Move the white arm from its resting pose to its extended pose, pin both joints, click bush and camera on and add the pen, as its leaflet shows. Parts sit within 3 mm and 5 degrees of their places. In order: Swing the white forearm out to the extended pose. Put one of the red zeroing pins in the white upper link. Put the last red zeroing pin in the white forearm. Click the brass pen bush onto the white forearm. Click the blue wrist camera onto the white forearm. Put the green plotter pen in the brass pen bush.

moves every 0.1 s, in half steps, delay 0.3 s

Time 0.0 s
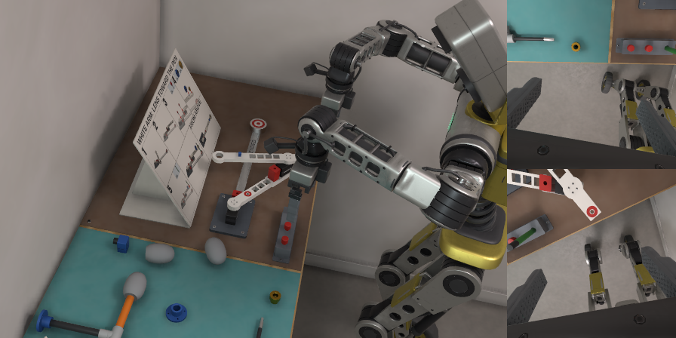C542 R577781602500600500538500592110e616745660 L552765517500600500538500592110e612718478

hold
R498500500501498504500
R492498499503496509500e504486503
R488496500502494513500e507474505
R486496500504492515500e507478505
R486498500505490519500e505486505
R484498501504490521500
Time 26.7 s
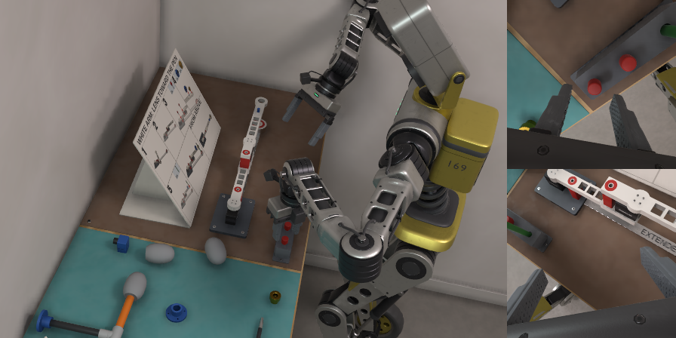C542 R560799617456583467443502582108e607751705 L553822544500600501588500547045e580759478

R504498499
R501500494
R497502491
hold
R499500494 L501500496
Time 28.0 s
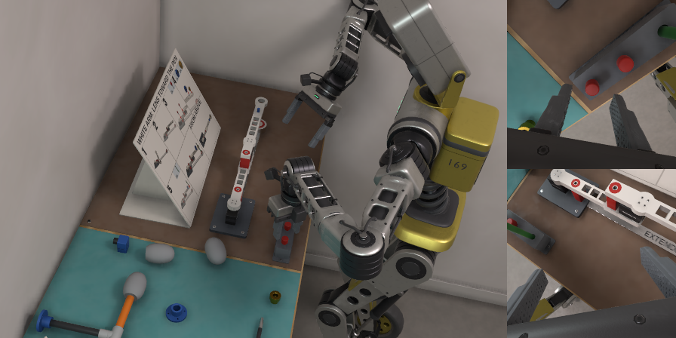C542 R560799615455583467443502582108e605753703 L553822545500600500588500547045e581759478

Re498568486
Re499570482
Re500570476
Re501568472
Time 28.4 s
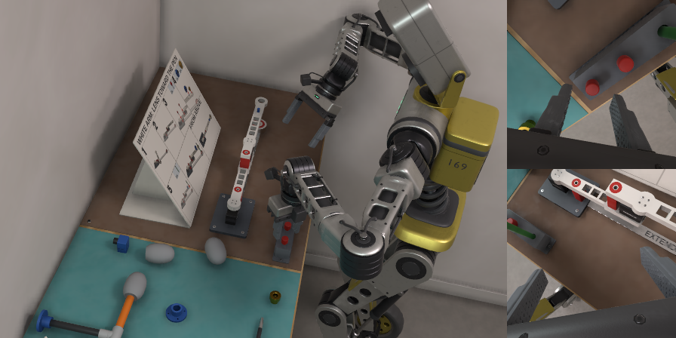C542 R560799615455583466443503582108e604768702 L553822545500600500588500547045e581759478

Re501560470
hold
hold
L500506500500500500497
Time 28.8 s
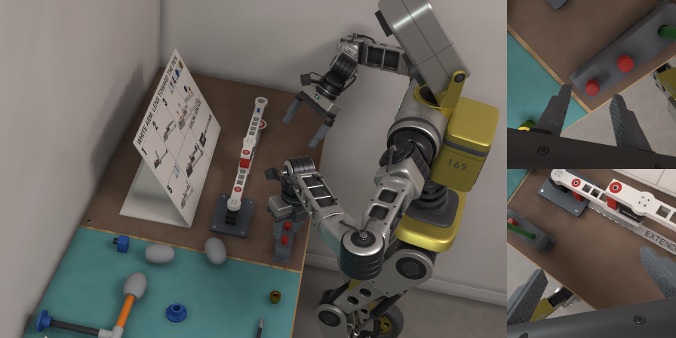C542 R560799615455583466443503582108e604783697 L553822545500600500588500547045e581759478

L500514500500500500494
L500520500
L502522500500500500496
L502522500
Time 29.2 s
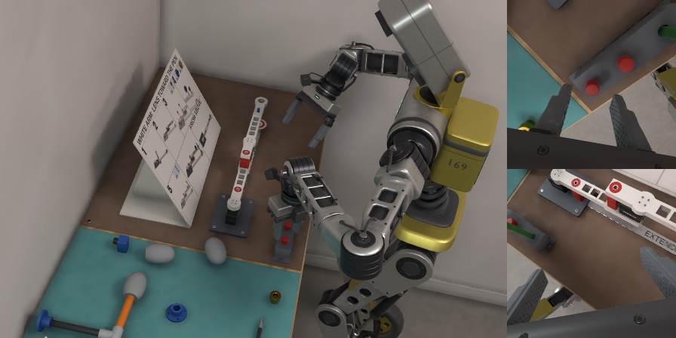C542 R560799615455583467443502582108e604787695 L553822545500600500588500547042e580759478

L500522502500500500497
L502520502
L500514500
L500508500
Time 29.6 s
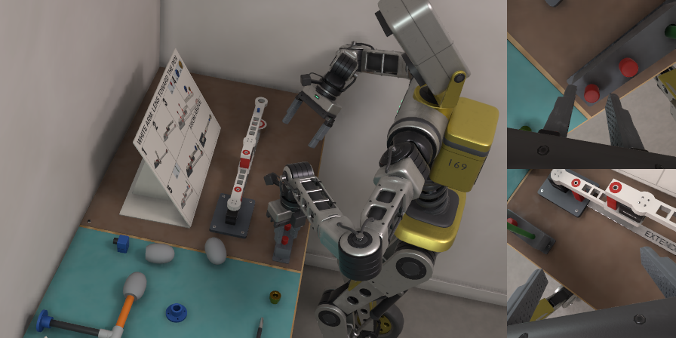C542 R560799615455583467443502582108e604787695 L553827545500600500588500547035e580760478

hold
hold
L500498500500500500495
hold
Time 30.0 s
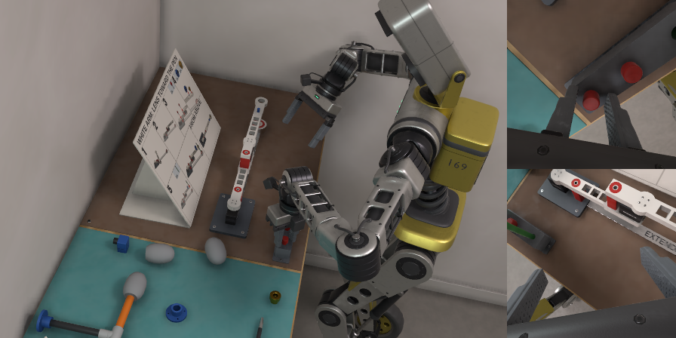C542 R560799615455583467443502582108e604787695 L553830545500600500588500547032e579761479

hold
hold
L500500500500500500494
hold
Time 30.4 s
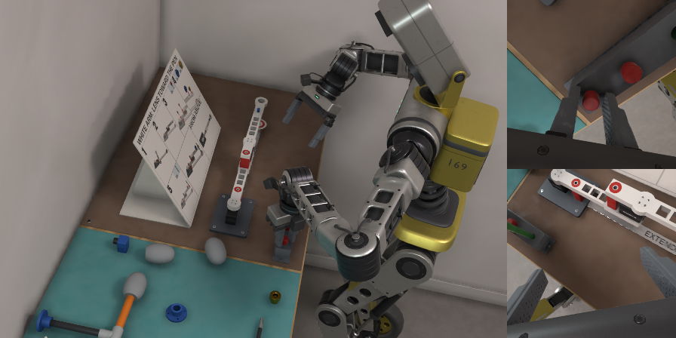C542 R560799615455583467443502582108e604787695 L553830545500600500588500547027e579761479

L500500500500500500479
hold
hold
hold
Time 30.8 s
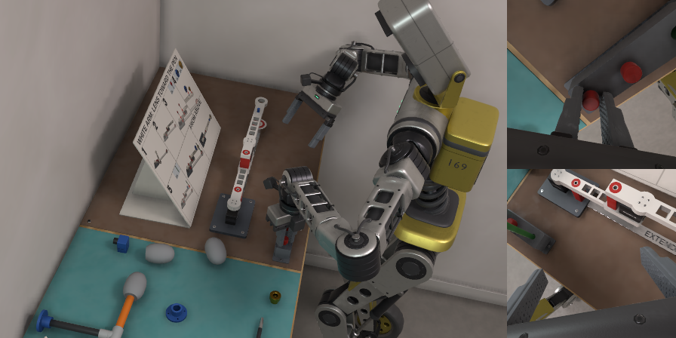C542 R560799615455583467443502582108e604787695 L553830545500600500588500547016e579761479

L500496500
L500490500
L500484500
L500482500
L498482500
L498480500
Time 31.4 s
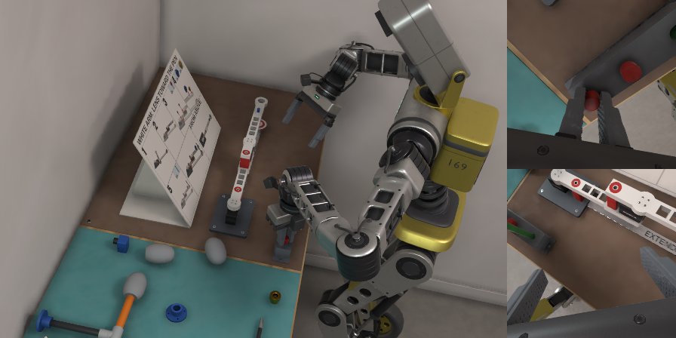C542 R560799615455583467443502582108e604787695 L553829545500600500588500547016e579761479

L500480498
L502480498
L502480500
L500482502
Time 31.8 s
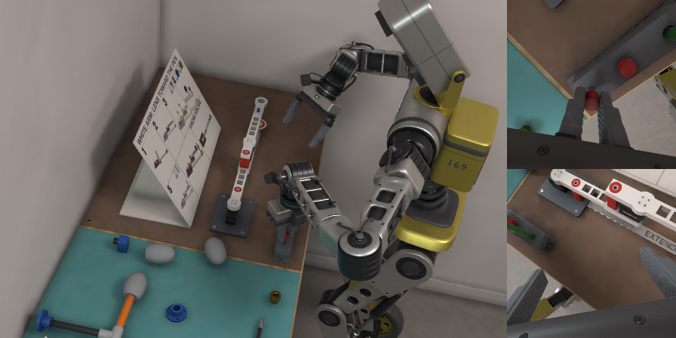C542 R560799615455583467443502582108e604787695 L553825545500600500588500547016e580760478

L500486500
L500488500
L497486504
L493482505
